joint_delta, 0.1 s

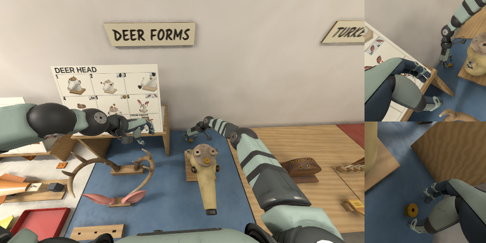R joints 82 6 19 36 -26 -42 -81, 602 -89 39, 9 0 -100, 4 100 0, 42, tips 12 12 104, 20 67 106, 5 67 105, -8 34 56. L joints 148 52 50 134 40 -6 -25, 411 118 352, -11 -23 -97, -90 43 0, 41, tips 13 -13 105, 20 -66 105, 5 -66 105, -8 -34 55. Torso joints 838. Base. Head -3 48. Camera 134 -3 749, 66 -4 -75, -5 -100 0

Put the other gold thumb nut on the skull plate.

R496500501496500499499501t500500500i500500500m500500500r500500500 Lt500500500i500500500m500500500r500500500 B500500500
